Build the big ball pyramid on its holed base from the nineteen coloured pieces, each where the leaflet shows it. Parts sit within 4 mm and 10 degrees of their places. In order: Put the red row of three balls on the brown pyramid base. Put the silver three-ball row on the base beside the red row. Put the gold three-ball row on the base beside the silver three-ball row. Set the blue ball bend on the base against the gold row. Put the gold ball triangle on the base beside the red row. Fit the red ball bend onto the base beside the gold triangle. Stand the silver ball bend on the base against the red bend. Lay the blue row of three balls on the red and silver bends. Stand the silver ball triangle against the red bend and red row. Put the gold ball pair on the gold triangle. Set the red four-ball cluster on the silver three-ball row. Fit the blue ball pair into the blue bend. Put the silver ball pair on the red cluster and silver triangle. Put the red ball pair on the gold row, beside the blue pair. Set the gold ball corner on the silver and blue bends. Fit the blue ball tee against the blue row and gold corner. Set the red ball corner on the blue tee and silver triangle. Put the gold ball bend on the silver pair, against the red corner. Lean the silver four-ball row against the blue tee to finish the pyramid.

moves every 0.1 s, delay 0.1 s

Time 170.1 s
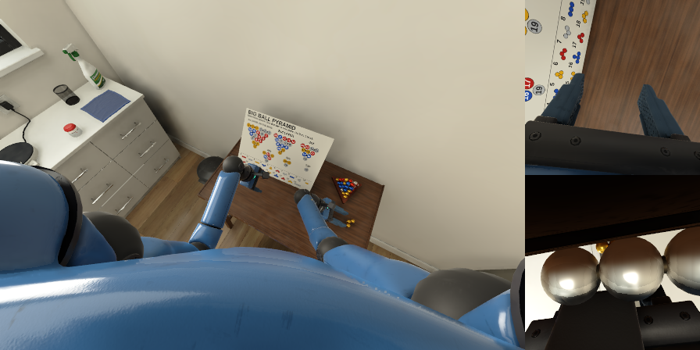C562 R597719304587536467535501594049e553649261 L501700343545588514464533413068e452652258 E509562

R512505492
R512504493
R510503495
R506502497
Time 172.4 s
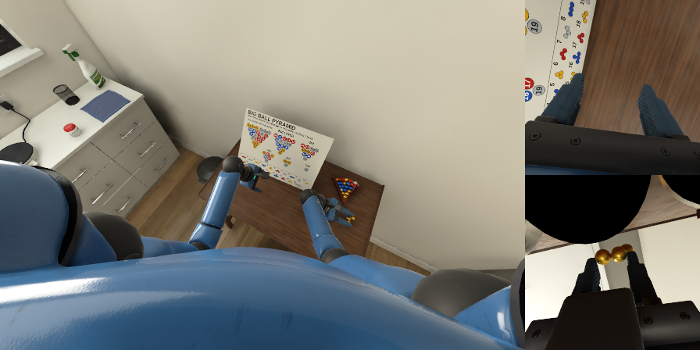C562 R600712305585543470538488592037e555651251 L501700343545588514464533413068e452652258 E509562

R500478522532505508500
R503483524534507509500
R505487525535509510500
R506489525535510512500
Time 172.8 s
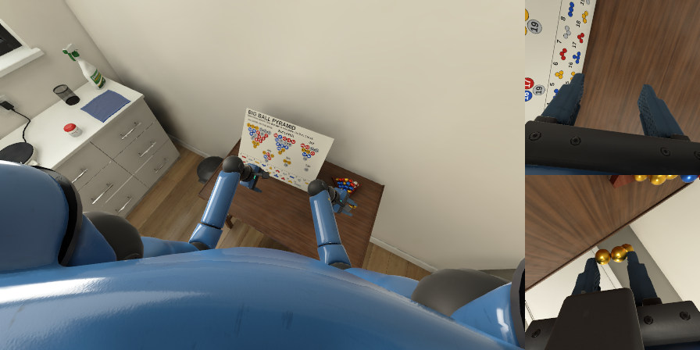C562 R601705314577563487549456575037e556652244 L501700343545588514464533413068e452652258 E509562

R506489524533511514500
R505489524533512515500
R505490525532512516500
R505491525531513518500
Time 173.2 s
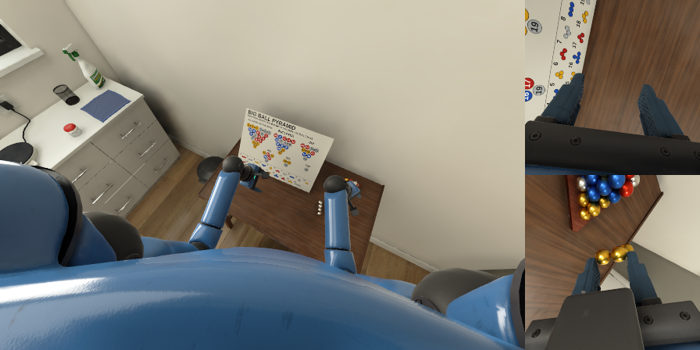C562 R603700325561578512571439536037e556653239 L501700343545588514464533413068e452652258 E509562

R505492525530513520500
R505493526529513522500
R506493526528514523500
R505497524526514523500
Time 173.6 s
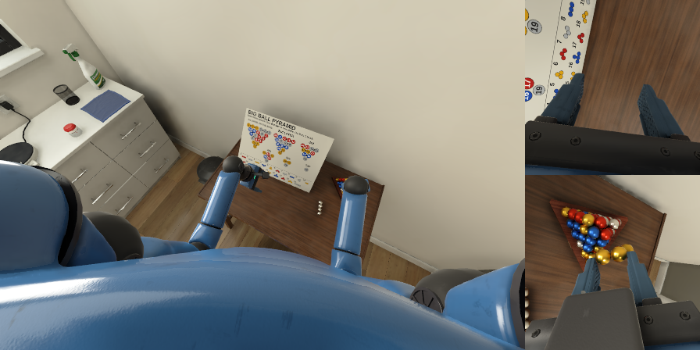C562 R606697337540583539591459494037e557653238 L501700343545588514464533413068e452652258 E509562

R504502521523512523500
R503509517517509519500
R502515511511506513500
R500515506506503507500
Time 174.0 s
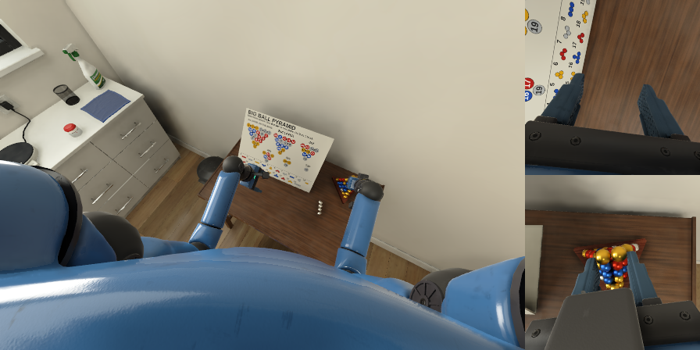C562 R607699346523578559595495470037e558653239 L501700343545588514464533413068e452652258 E509562

R499512501
R499506499501500500500
hold
hold
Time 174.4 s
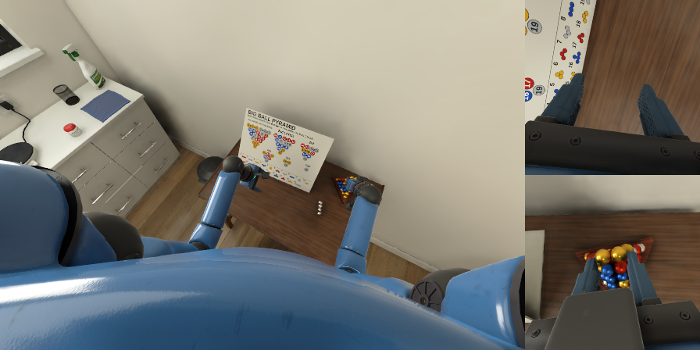C562 R607703346521576562595500468037e558652239 L501700343545588514464533413068e452652258 E509562

R500500500
R500501500
R500505500499499501500
R500508500499498502500
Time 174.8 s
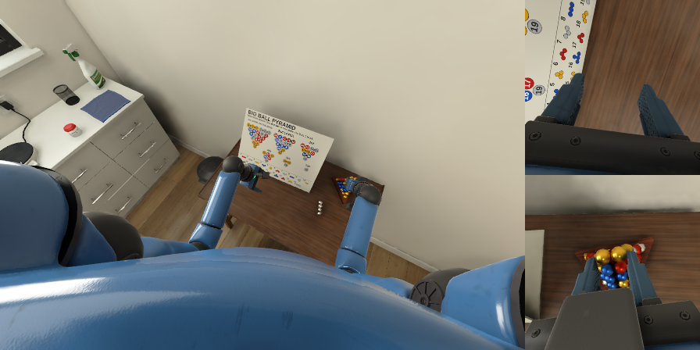C562 R607704346520576562595500469037e558653239 L501700343545588514464533413068e452652258 E509562

R499507499
R498506499
R498504499
R499502499500500500514
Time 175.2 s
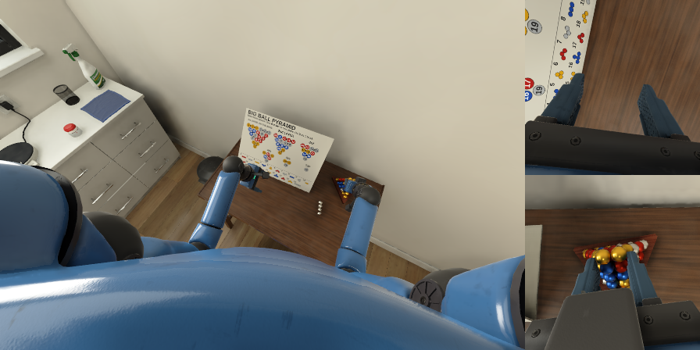C562 R607707346518577561595501470037e559652240 L501700343545588514464533413068e452652258 E509562

R499501499500500500506
hold
hold
hold
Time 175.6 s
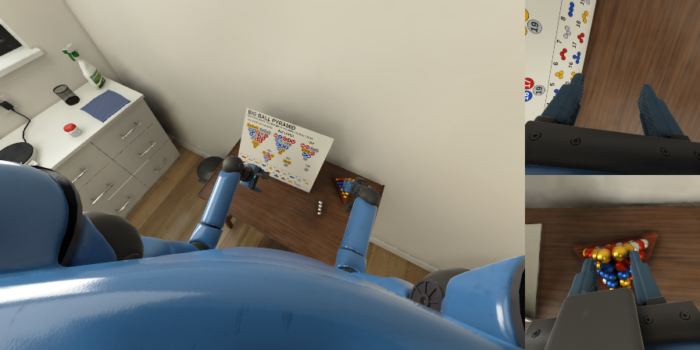C562 R607707346518577561595501470043e559652240 L501700343545588514464533413068e452652258 E509562

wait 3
R499493496
R496487489499500500487
R488481480496499501500
R478478473491499503500
